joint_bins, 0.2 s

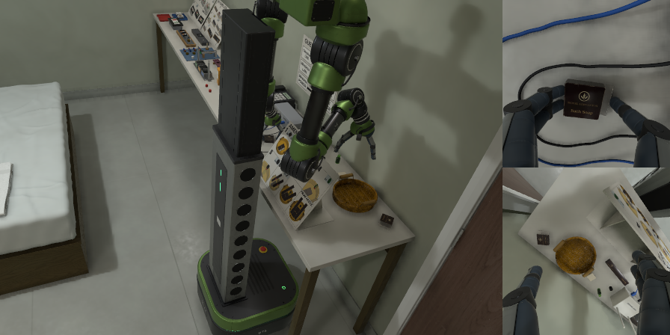R joints -30 -20 138 -38 -99 -123, 332 -154 321, 0 0 -100, -77 64 0, 126, tips 0 -75 146, 12 74 147, -12 74 147. L joints 63 -12 79 42 -67 81, 262 431 17, -2 1 -100, 95 -33 -2, 63, tips 0 43 145, 12 -37 146, -12 -38 147. Torso joints 843. Base. Camera -612 -1136 1208, 35 70 -62, 92 -38 8

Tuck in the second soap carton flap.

128 128 128 128 128 128 255 128 128 128 128 128 128 128 128 128 128 127 131 127 126 130 95 128 128 128 128 128 128 128 128 128 128 128 128 128
